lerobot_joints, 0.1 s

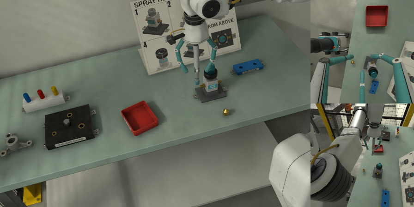R joints 103 27 -86 109 102 -95 113, 530 -15 1043, 0 0 -100, 86 -50 0, 64, tips 0 -38 200, 33 19 200, -33 19 200. Torso joints 342. Base. Camera -157 396 1769, 64 -23 -73, -45 -88 -12
{"j1.pos": 103.1, "j2.pos": 27.4, "j3.pos": -86.2, "j4.pos": 109.2, "j5.pos": 101.6, "j6.pos": -95.1, "j7.pos": 112.8, "grip.pos": 36, "thumb_x.pos": 0.0, "thumb_y.pos": -38.4, "thumb_z.pos": 199.6, "index_x.pos": 33.2, "index_y.pos": 18.9, "index_z.pos": 199.5, "middle_x.pos": -32.9, "middle_y.pos": 19.1, "middle_z.pos": 199.5, "t1.pos": 341.7, "forward.pos": 0.0, "left.pos": 0.0, "turn_left.pos": 0.0}

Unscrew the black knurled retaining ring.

{"j1.pos": 103.9, "j2.pos": 29.8, "j3.pos": -87.5, "j4.pos": 108.0, "j5.pos": 101.8, "j6.pos": -94.6, "j7.pos": 121.1, "grip.pos": 37, "thumb_x.pos": 0.0, "thumb_y.pos": -38.6, "thumb_z.pos": 199.6, "index_x.pos": 32.9, "index_y.pos": 19.3, "index_z.pos": 199.6, "middle_x.pos": -33.2, "middle_y.pos": 19.3, "middle_z.pos": 199.6, "t1.pos": 340.7, "forward.pos": 0.0, "left.pos": 0.0, "turn_left.pos": 0.0}
